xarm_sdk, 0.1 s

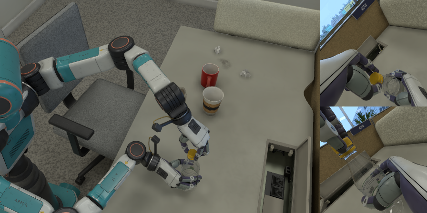R 720 112 100, 76 55 -34, 59 -81 0, 50, tips 15 11 123, 22 74 123, 4 77 122, -12 77 120, -28 76 107. L 703 109 217, -1 0 -100, -97 23 1, 23, tips 14 -27 122, 24 -65 123, 6 -66 123, -8 -29 70, -16 -30 60. Camera 772 -474 1106, -20 63 -75, 95 31 1
right.set_servo_cartesian([720.2, 112.4, 99.6, 179.6, -69.8, 36.5])
right.set_gripper_position(453)
right.move_thumb(15.3, 11.0, 122.8)
right.move_index(21.6, 74.3, 123.2)
right.move_middle(4.2, 76.8, 122.2)
right.move_ring(-12.2, 77.4, 119.9)
right.move_little(-27.6, 76.4, 107.3)
left.set_servo_cartesian([703.1, 109.4, 217.4, 179.5, -0.2, -103.2])
left.set_gripper_position(214)
left.move_thumb(14.4, -27.3, 121.6)
left.move_index(24.0, -65.0, 123.0)
left.move_middle(5.8, -66.4, 123.0)
left.move_ring(-8.1, -29.2, 70.1)
left.move_little(-16.4, -30.1, 60.4)

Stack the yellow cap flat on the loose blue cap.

right.set_servo_cartesian([721.0, 111.7, 99.0, 180.2, -69.9, 35.8])
right.set_gripper_position(314)
right.move_thumb(14.1, 33.0, 117.8)
right.move_index(20.6, 56.8, 120.2)
right.move_middle(4.1, 75.5, 121.8)
right.move_ring(-11.9, 73.2, 118.7)
right.move_little(-27.0, 72.6, 107.6)
left.set_servo_cartesian([703.7, 109.5, 217.7, 180.0, 0.0, -77.7])
left.set_gripper_position(82)
left.move_thumb(17.6, -47.2, 114.3)
left.move_index(22.0, -53.0, 120.1)
left.move_middle(5.5, -54.9, 119.0)
left.move_ring(-8.1, -28.2, 66.1)
left.move_little(-16.5, -30.0, 58.9)
